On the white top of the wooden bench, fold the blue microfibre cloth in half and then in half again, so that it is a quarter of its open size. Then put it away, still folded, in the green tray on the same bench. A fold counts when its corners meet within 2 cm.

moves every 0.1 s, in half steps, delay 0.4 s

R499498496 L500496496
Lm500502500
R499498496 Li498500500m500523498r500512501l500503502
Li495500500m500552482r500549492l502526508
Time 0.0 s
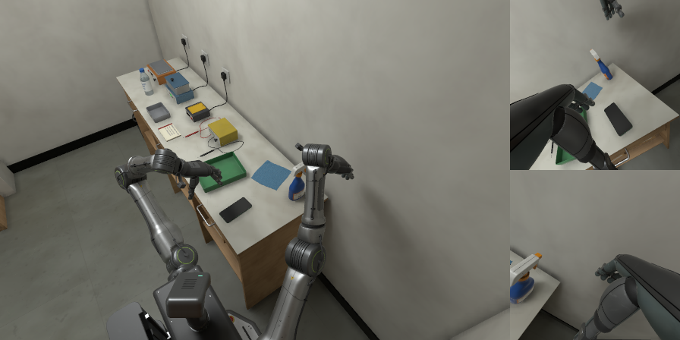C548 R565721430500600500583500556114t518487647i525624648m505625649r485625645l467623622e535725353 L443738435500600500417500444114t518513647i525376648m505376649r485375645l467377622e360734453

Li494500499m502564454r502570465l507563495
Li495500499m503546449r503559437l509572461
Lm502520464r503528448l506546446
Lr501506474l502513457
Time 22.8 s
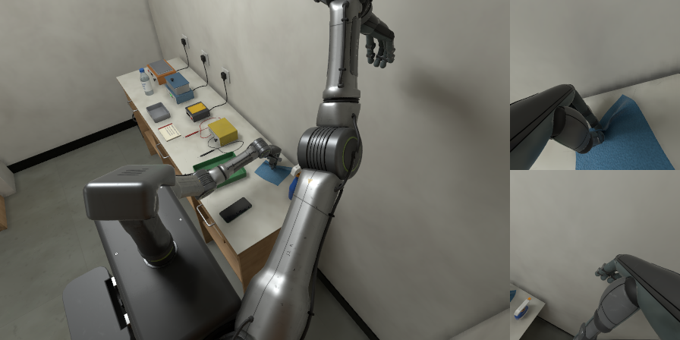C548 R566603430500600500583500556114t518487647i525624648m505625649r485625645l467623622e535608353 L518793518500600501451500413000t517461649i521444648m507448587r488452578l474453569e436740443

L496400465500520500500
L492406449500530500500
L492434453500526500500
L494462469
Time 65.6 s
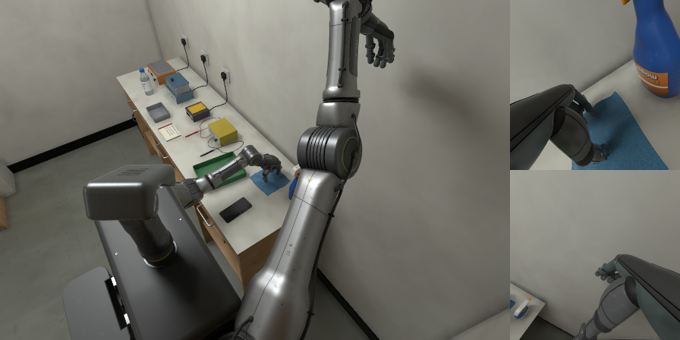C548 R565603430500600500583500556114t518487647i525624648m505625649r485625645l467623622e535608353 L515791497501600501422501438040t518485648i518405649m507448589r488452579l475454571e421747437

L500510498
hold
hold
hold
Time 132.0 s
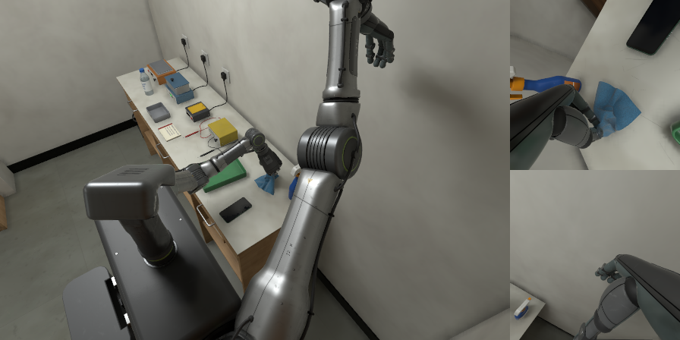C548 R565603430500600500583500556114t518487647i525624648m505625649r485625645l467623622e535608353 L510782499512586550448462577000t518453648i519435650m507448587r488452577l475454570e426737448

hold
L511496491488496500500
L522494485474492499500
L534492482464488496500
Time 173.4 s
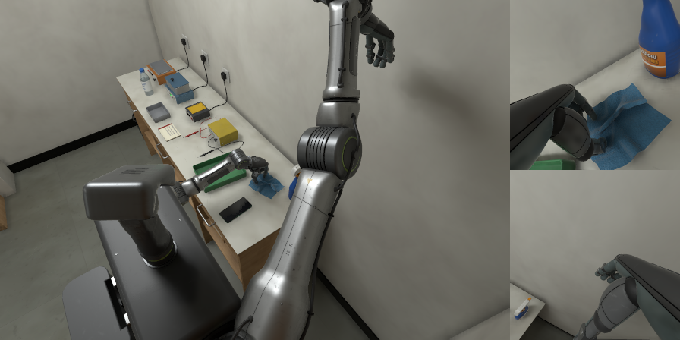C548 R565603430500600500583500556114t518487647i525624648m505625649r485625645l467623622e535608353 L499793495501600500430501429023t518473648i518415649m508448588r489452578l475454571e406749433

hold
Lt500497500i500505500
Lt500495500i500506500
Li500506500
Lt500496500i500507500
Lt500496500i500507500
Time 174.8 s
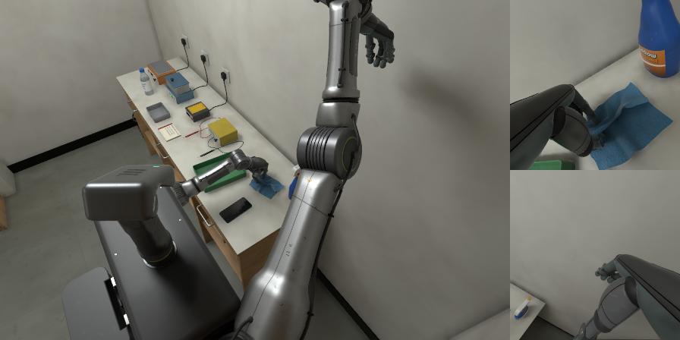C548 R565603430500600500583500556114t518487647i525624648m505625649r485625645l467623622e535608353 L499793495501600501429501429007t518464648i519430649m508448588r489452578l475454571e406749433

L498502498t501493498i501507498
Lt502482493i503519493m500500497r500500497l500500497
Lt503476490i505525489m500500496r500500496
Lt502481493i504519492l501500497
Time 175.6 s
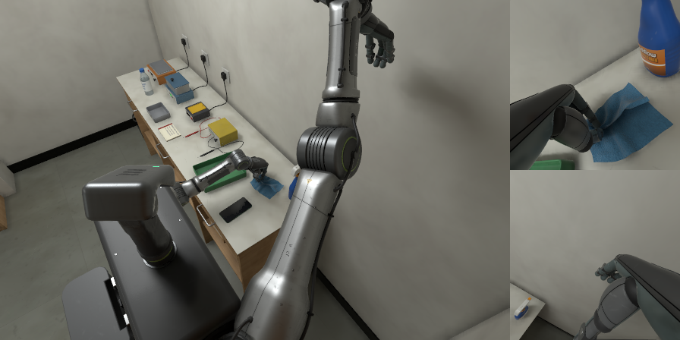C548 R565603430500600500583500556114t518487647i525624648m505625649r485625645l467623622e535608353 L499793495501600501429501429000t518455647i520438648m508448586r489452576l475453569e407749433

Lt502491497i501509497m500500496r499499497
Lt502494498i501507498r500499497l500499497
Lt502495498i501505498m500500498l500500498
L498496498t502500499i500499499m500500501r500500501l500500501
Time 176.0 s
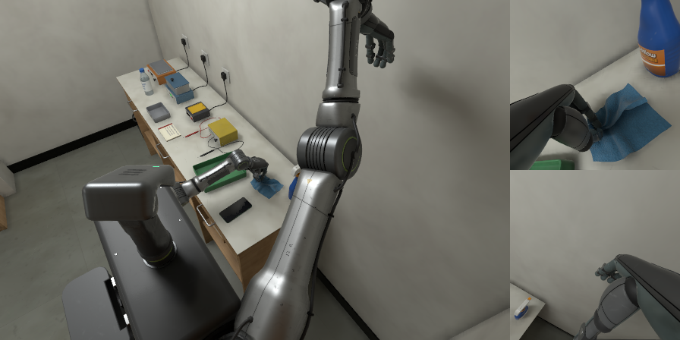C548 R565603430500600500583500556114t518487647i525624648m505625649r485625645l467623622e535608353 L499793495501600501429501429000t517455647i521438648m508448581r489452572l475452565e407749433

L498492498t501509501i498488501m500500503r500500504l501501504
L498488498t501515501i498481501m500500509r500501505l500501504
L498484498t500514501i498482501m500499506r500500508l500501507
L500476496m500499505
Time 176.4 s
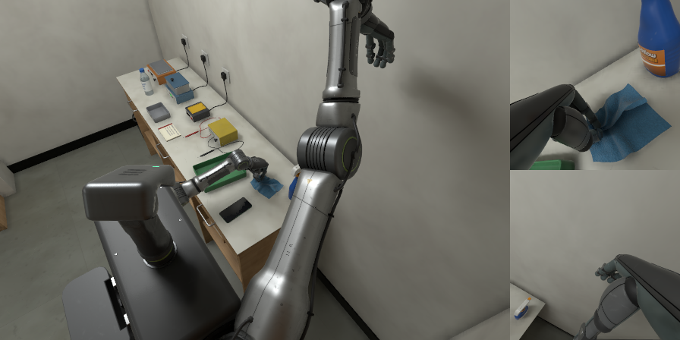C548 R565603430500600500583500556114t518487647i525624648m505625649r485625645l467623622e535608353 L499793495501600501429501429000t517455647i520438648m508448577r489451568l474452562e407749433

L500468496m499500503
L500456496m499500502
L503448494t500501500m500500502
L512450483m500500502
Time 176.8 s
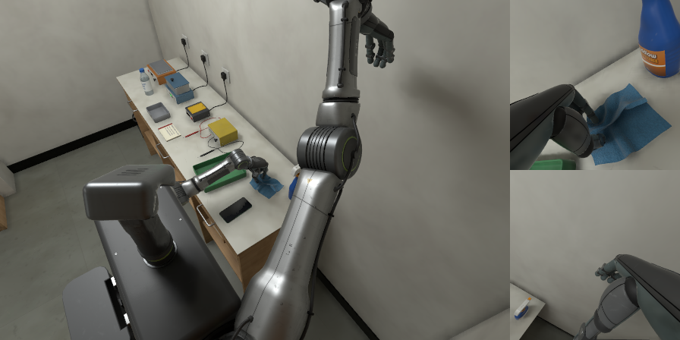C548 R565603430500600500583500556114t518487647i525624648m505625649r485625645l467623622e535608353 L499792495500600501429501429018t518469648i518420649m508448585r489452576l474454569e406748434

L524460471500498500500
L533474460
L538486456500496500500
L529494465
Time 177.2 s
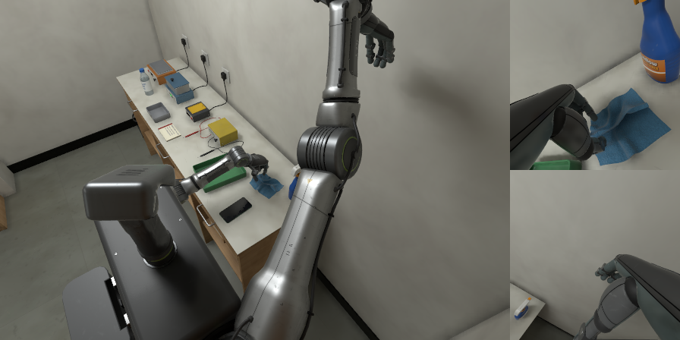C548 R565603430500600500583500556114t518487647i525624648m505625649r485625645l467623622e535608353 L500785494501600501429501429021t518471648i518417649m507448587r489452578l474453571e406747436

hold
hold
hold
hold
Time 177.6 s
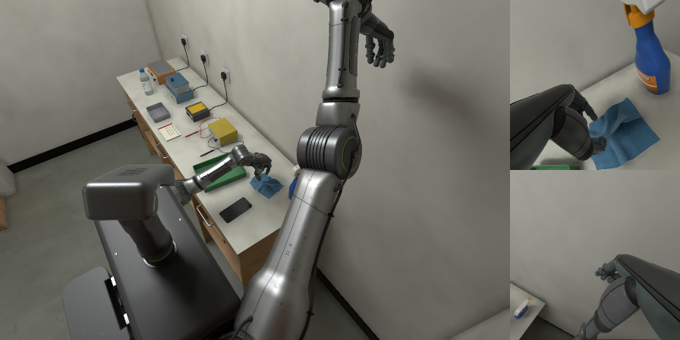C548 R566603430500600500583500556114t518487647i525624648m505625649r485625645l467623622e535608353 L505782489501600501430501428021t518471648i518417649m507448589r489452578l474453571e411749433

hold
L499514494500502500500t500497500i500504500
L497532490500504500500t500495500i500505500
L495546489t500499500i500501500
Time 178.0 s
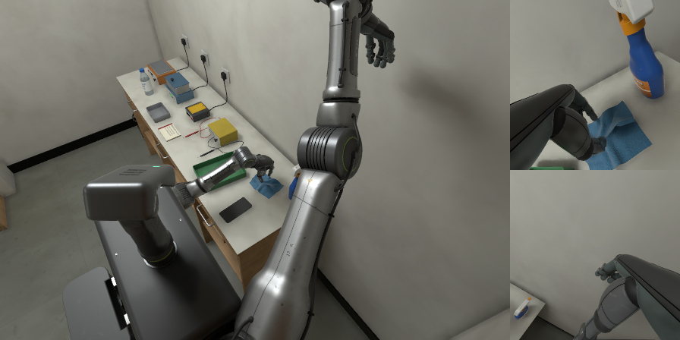C548 R565603430500600500583500556114t518487647i525624648m505625649r485625645l467623622e535608353 L506782488501600501431501428021t518471648i518417649m507448589r489452578l474453571e412750432

L495550489498504500500t501491498i501509498m500500498r500500499l501500499
L497544494t499500500i500502500m500501500r500501500l501500500
L497534496t500498499i500503499
L499522496t500491498i501510498m500500498r500500498l500500498
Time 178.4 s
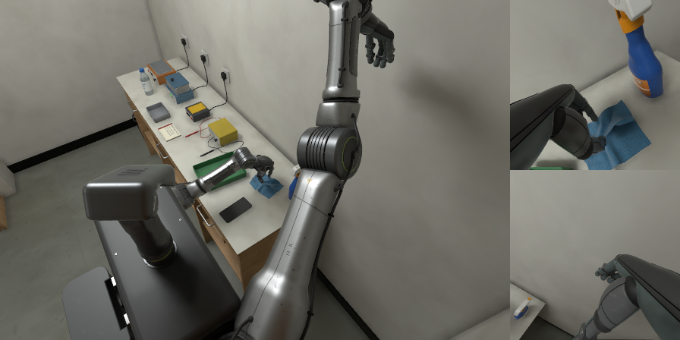C548 R566603430500600500583500556114t518487647i525624648m505625649r485625645l467623622e535608353 L506785487501600501430501429016t518468648i518420649m507448589r489452578l474453571e412751430

L499514496t500501500i499500500m500499500r499500500l500500501
Lt500497500i500503500m500499499r500500499l500500499
Lt500506502i499493502m500500502r500500502l500500502
Li499494501l500500501
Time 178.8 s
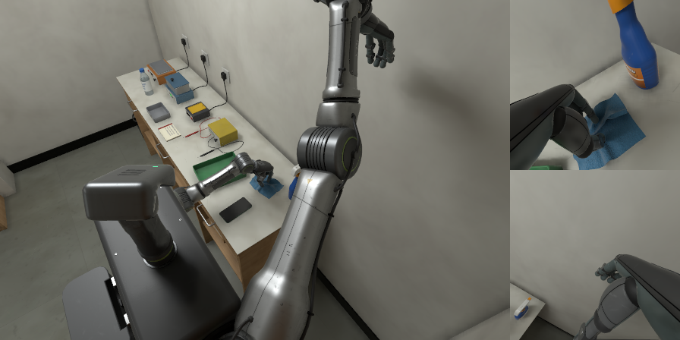C548 R565603430500600500583500556114t518487647i525624648m505625649r485625645l467623622e535608353 L505792486501600500429500430011t518465647i519424648m507449588r489453578l475454570e412753428

L500500498t500505501i499493501
Lt500504501i499494501
hold
Lt499504501
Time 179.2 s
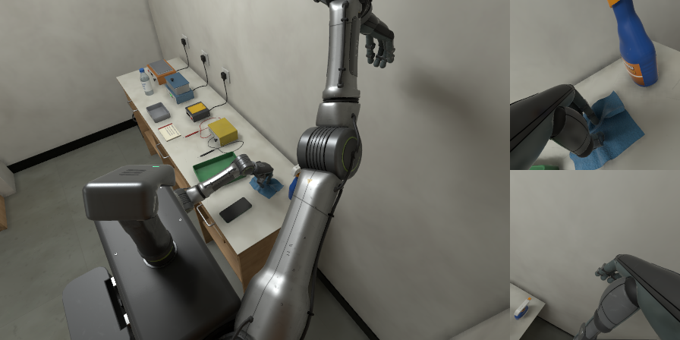C548 R565603430500600500583500556114t518487647i525624648m505625649r485625645l467623622e535608353 L505793486501600500429501430007t518462647i519428648m508448587r488452578l475454570e412753427

Lt500497500i500502500
Lt500495500i500505500
Li500506500
Lt500495500i500506500
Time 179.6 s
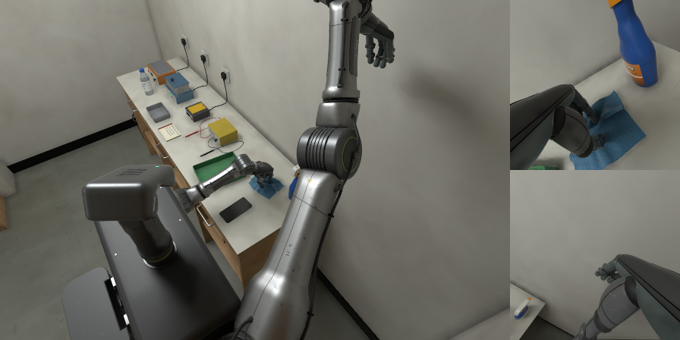C548 R565603430500600500583500556114t518487647i525624648m505625649r485625645l467623622e535608353 L506793486501600500429501430013t518466648i518422649m508448589r488452579l475454571e412753427

Lt500495500i501506500
Li501506500
Lt500495500i501506500
Lt500494498i501508498r500500499
Lt502481493i504520492m500500497r500500497l500499497
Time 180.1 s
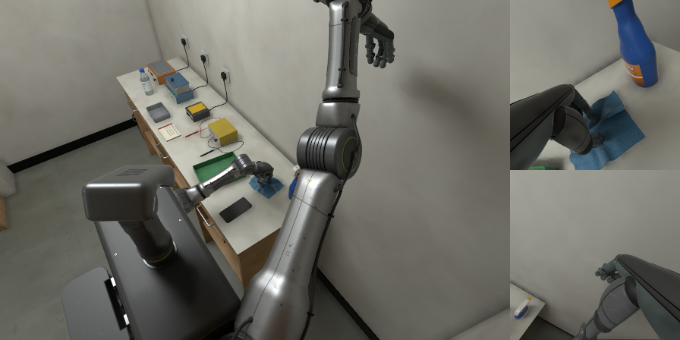C548 R565603430500600500583500556114t518487647i525624648m505625649r485625645l467623622e535608353 L506793486501600500429501430005t518461648i518427650m508448588r488452579l475454571e412753427

Lt503475490i505526489m500500496r500500496l501500497
Lt502481493i503519492l501499497
Lt501483494i502518493m500500496r500500496l501499497
Lt502485495i503515494m500500496
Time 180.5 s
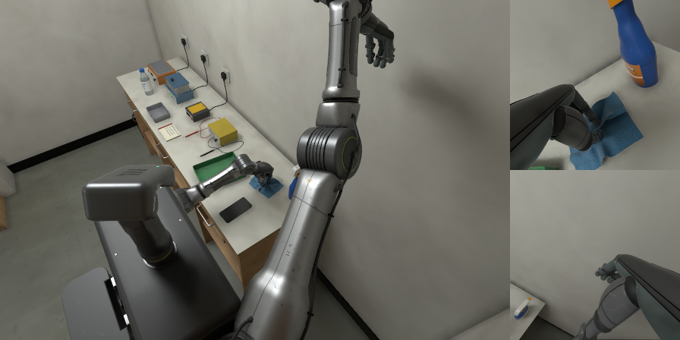C548 R565603430500600500583500556114t518487647i525624648m505625649r485625645l467623622e535608353 L506793486501600500429501430000t518454647i519435649m508448588r488452578l475454571e412753427

L498500498t501488496i502512495m500500496r500500497l500500497
Lt501491498i502509497m500500496r500499497l500500497
Lt501494499i501506498m500500496r500499497
Lt501495499i501505499r500499497l500499497
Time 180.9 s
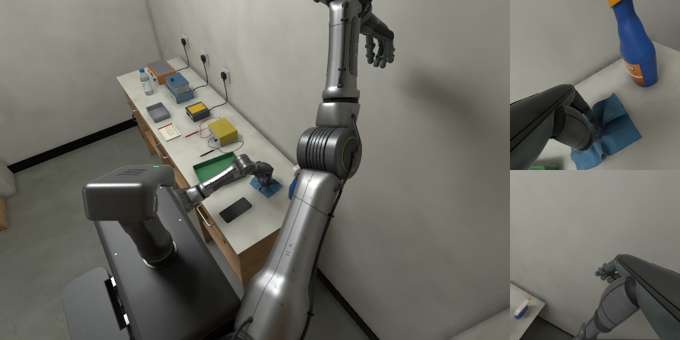C548 R565603430500600500583500556114t518487647i525624648m505625649r485625645l467623622e535608353 L506793486501600500429501430000t518453647i520437649m508448583r488452574l475452567e412753427

Lt500497499i500504499m500499498r499499498
Lt500498499i500503499m500499500r499498500l500499500
Lm500500502r499499502l500500502
L498500498t500498500i500502500m500501504r500500503l501501503
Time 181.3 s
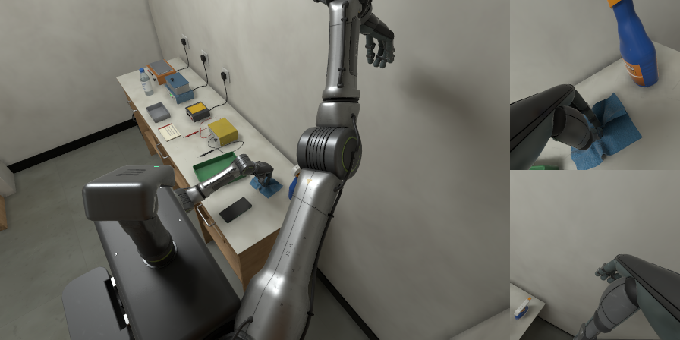C548 R565603430500600500583500556114t518487647i525624648m505625649r485625645l467623622e535608353 L505793486501600500429501430000t518453648i520436649m508448578r489451570l475452563e412753427

L497488496500500502500i500501500m500501504r500501504l501501503
L497476496t500499500m500500504l501501503
L495464493497500506500t500498500m500500504r500501503l500501503
L495456493493500507500r500501503
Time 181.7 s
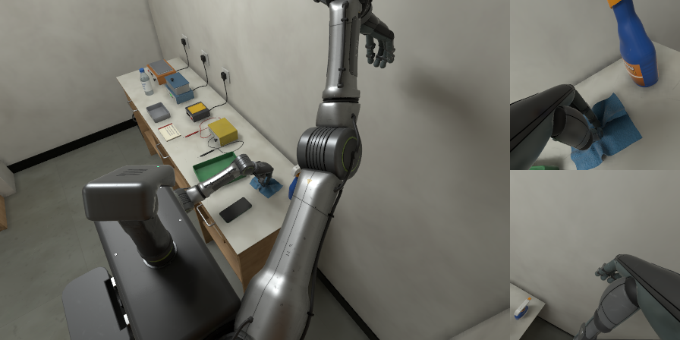C548 R565603430500600500583500556114t518487647i525624648m505625649r485625645l467623622e535608353 L506793486501600500429501430000t518454648i520437649m508448578r488450570l474451563e412753427

L493456491489500511500m500500502l500501502
L493458491486500512500m500500502
L495468493491500511500r500500501
Ll501500501
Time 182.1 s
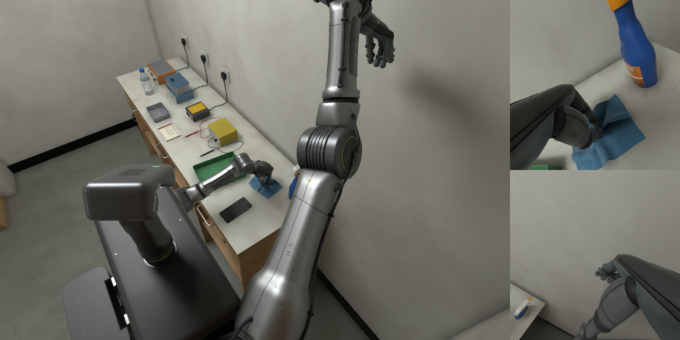C548 R565603430500600500583500556114t518487647i525624648m505625649r485625645l467623622e535608353 L505790486499600499429499430000t518454648i519436650m508448584r488452574l475453567e412752429

L499490496498500504500r500500501
Lm500500501
hold
hold
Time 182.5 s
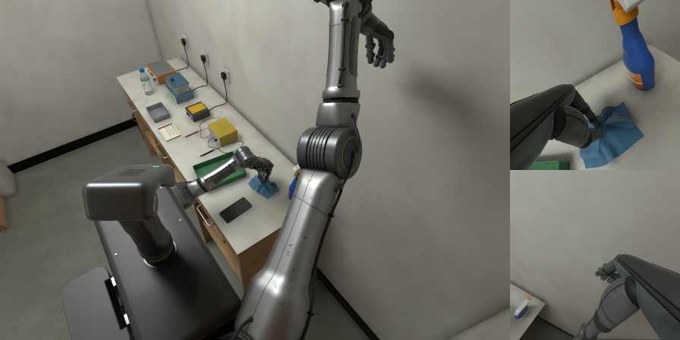C548 R565603430500600500583500556114t518487647i525624648m505625649r485625645l467623622e535608353 L504784485494600493429491430000t518454648i519436650m508448586r488452576l474454569e414749434

hold
hold
hold
hold
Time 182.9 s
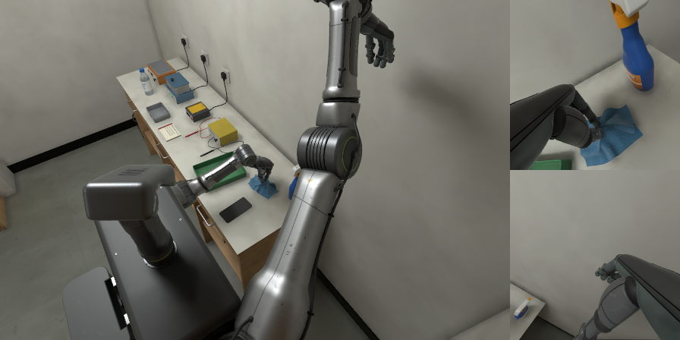C548 R565603430500600500583500556114t518487647i525624648m505625649r485625645l467623622e535608353 L504783485493599492429489430000t518454648i519436650m508448587r488452577l475454569e414749434

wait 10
L498488498502490498500
L498480498507478495500
L497474496509468493500
L497472494509466493500
L499470494511464493500
L499472496511466493500
L499480496509476495500
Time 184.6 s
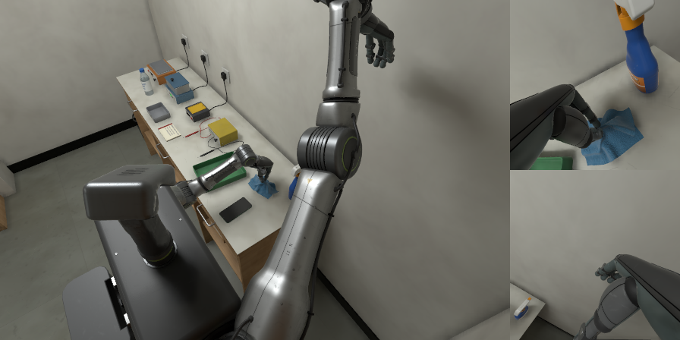C548 R565603430500600500583500556114t518487647i525624648m505625649r485625645l467623622e535608353 L504781485495600494436493424000t518454648i519436650m508448587r488452577l475454569e414750433

L499488496
hold
hold
hold
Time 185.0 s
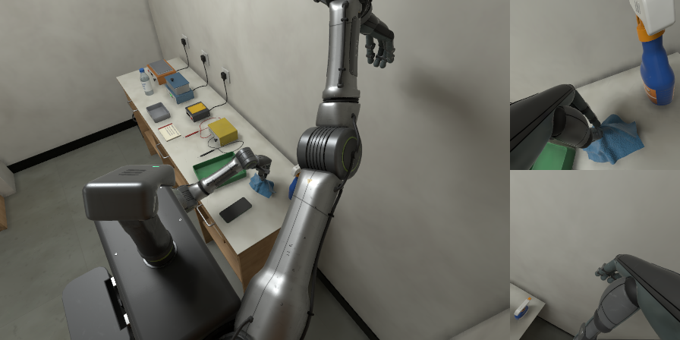C548 R565603430500600500583500556114t518487647i525624648m505625649r485625645l467623622e535608353 L504777484500600499451499413000t518454648i519436650m508448587r488452577l475454569e416752429

hold
hold
hold
hold
hold
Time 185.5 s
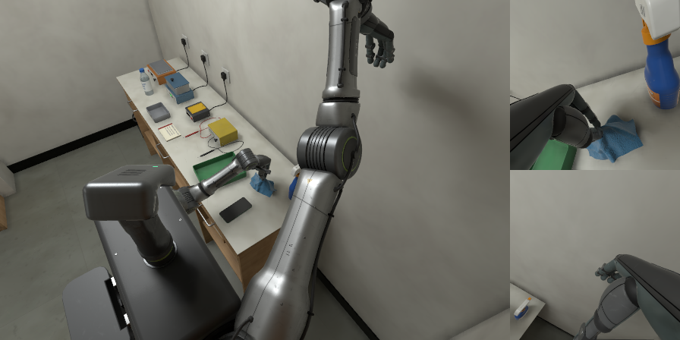C548 R565603430500600500583500556114t518487647i525624648m505625649r485625645l467623622e535608353 L504777484500600500452500412000t518454648i519436650m508448587r488452577l475454569e416752428

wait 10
L486494484
L473492472
L463492461502500498500
L459494457506500497500
L457498454509502495500
L461500457511502495500
L472502468
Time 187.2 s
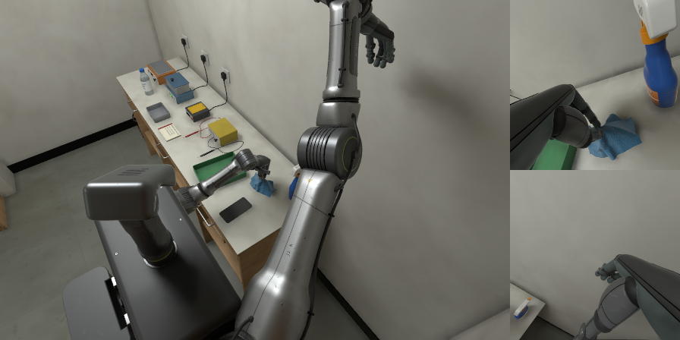C548 R566603430500600500583500556114t518487647i525624648m505625649r485625645l467623622e535608353 L501777482500600500452500412000t518454648i519436650m508448587r488452577l475454569e413753427

L484500480504502499500
hold
hold
hold
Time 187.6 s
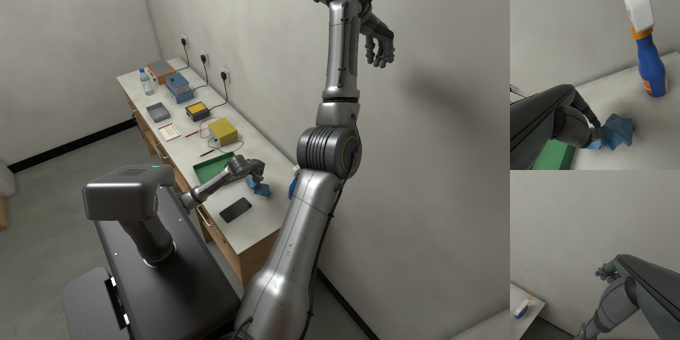C548 R565603430500600500583500556114t518487647i525624648m505625649r485625645l467623622e535608353 L495776476503600505452505413000t518454648i519436650m508448587r488452577l475454569e406757419

hold
hold
L507474511496494501500
L517456526492486501500
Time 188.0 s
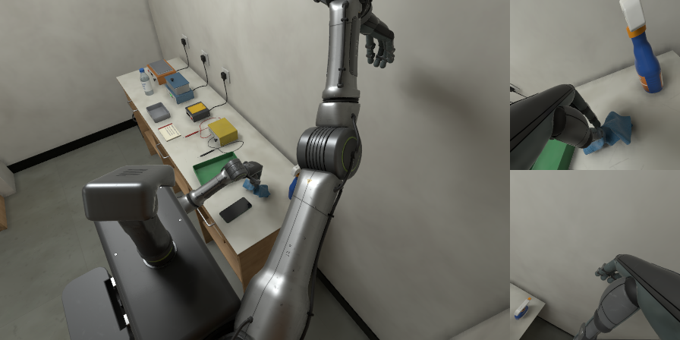C548 R566603430500600500583500556114t518487647i525624648m505625649r485625645l467623622e535608353 L494777475503600506451507413000t518454648i519436650m508448587r488452577l475454569e405757418

L532450548492478503500
L544462564492474503500
L553474573494470503500
L557484576496470503500
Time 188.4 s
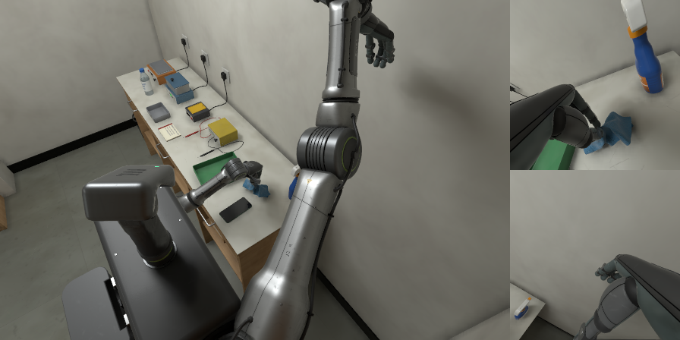C548 R565603430500600500583500556114t518487647i525624648m505625649r485625645l467623622e535608353 L495774476503600504453505412000t518454648i519436650m508448587r488452577l475454569e407756422

L561492572498470502500
L562500568500470502500
L559516560502472502500
L552530549502478500500
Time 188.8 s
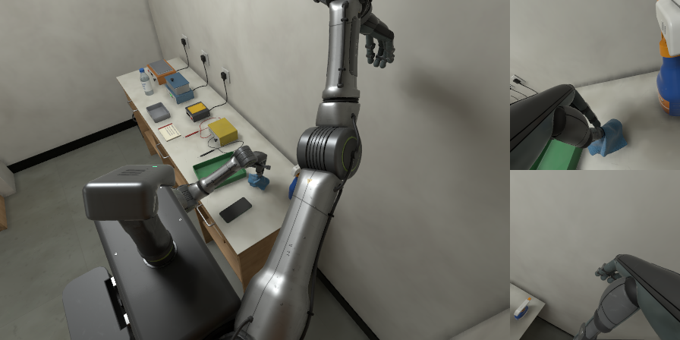C548 R566603430500600500583500556114t518487647i525624648m505625649r485625645l467623622e535608354 L501770486501600500465500406000t518454648i519436650m508448587r488452577l475454569e416751430

L536528531502486500500
hold
hold
hold
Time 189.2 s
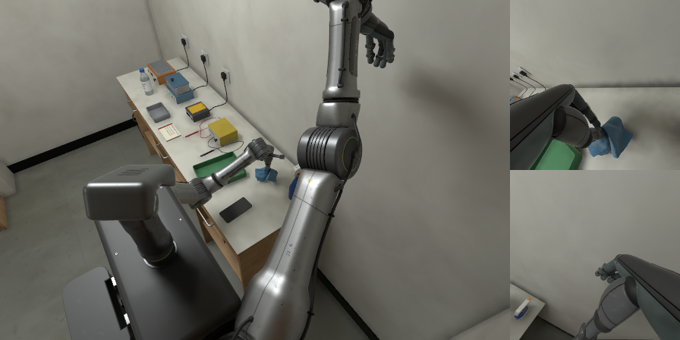C548 R566603430500600500583500556114t518487647i525624648m505625649r485625645l467623622e535608354 L512772498500600499482499402000t518454648i519436650m508448587r488452577l475454569e434746436

hold
hold
L500498498502500500500
hold
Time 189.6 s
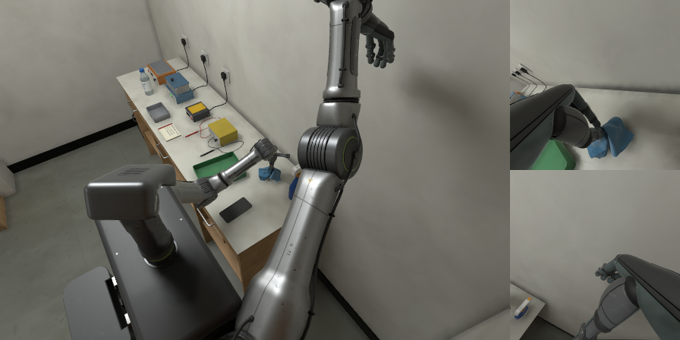C548 R565603430500600500583500556114t518487647i525624648m505625649r485625645l467623622e535608354 L514774500500600499485499401000t518454648i519436650m508448587r488452577l475454569e437745435

hold
hold
hold
hold
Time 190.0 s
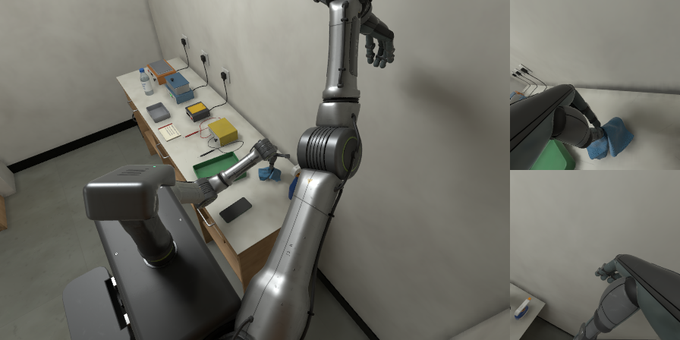C548 R565603430500600500583500556114t518487647i525624648m505625649r485625645l467623622e535608354 L514774500500600500485500401000t518454648i519436650m508448587r488452577l475454569e437746435

hold
L491508489
L482518480
L471522470500500498500
L466518465502500496500
L464510463505500495500
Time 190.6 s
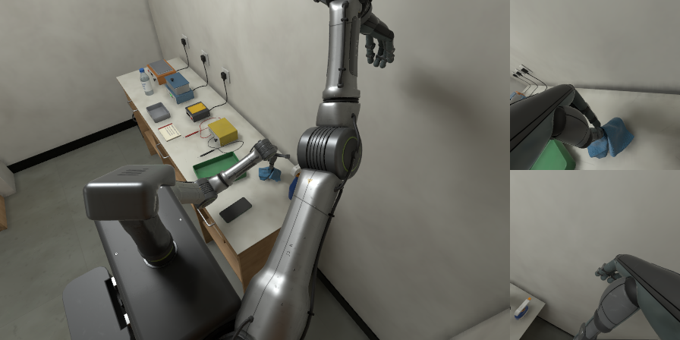C548 R565603430500600500583500556114t518487647i525624648m505625649r485625645l467623622e535608354 L514774500500600500485500401000t518454648i519436650m508448587r488452577l475454569e437746435

L463508461505500495500
L463504461505500495500
L463502461505502495500
L463500461507502495500
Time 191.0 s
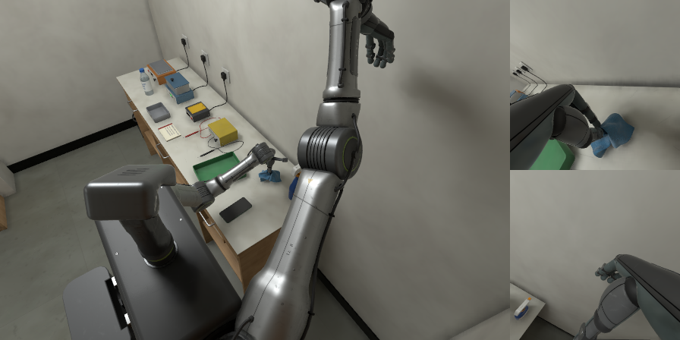C548 R565603430500600500583500556114t518487647i525624648m505625649r485625645l467623622e535608354 L510777496501600501485501401000t518454648i519436650m508448587r488452577l475454569e431750430

L462500463505502495500
L473498472
L484498482
L495498491
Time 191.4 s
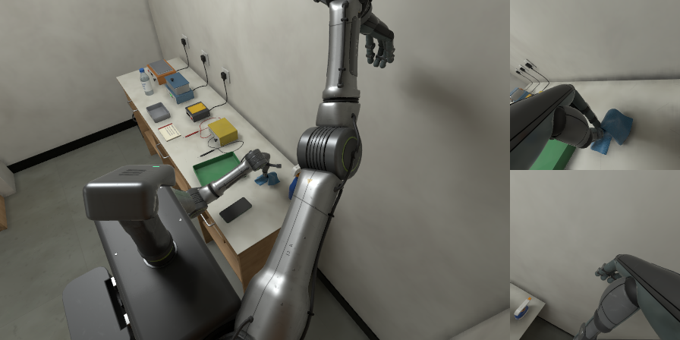C548 R565603430500600500583500556114t518487647i525624648m505625649r485625645l467623622e535608353 L504779491504600504485504401000t518454648i519436650m508448587r488452577l475454569e423754425

hold
hold
hold
hold
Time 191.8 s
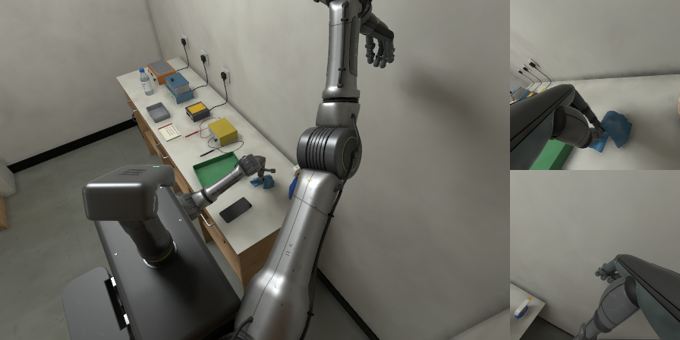C548 R565603430500600500583500556114t518487647i525624648m505625649r485625645l467623622e535608353 L500779487506600505484506401000t518454648i519436650m508448587r488452577l475454569e419756422

hold
L503514490500506502500
L508532483497512506500
L511546475495514507500
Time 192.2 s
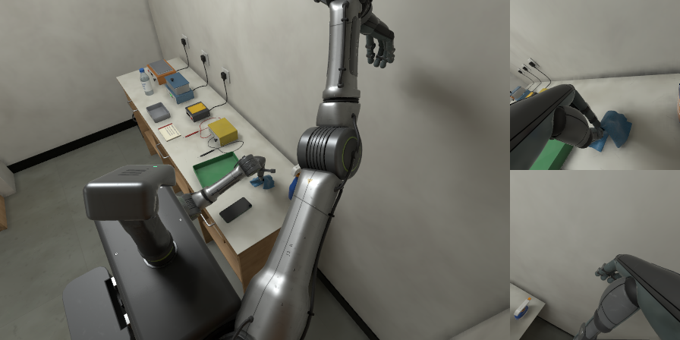C548 R565603430500600500583500556114t518487647i525624648m505625649r485625645l467623622e535608353 L501779487506600505484506401000t518454648i519436650m508448587r488452577l475454569e419756422

L511550473493516509500
L510550471493514507500
L508548471495512505500
L505534476498508504500
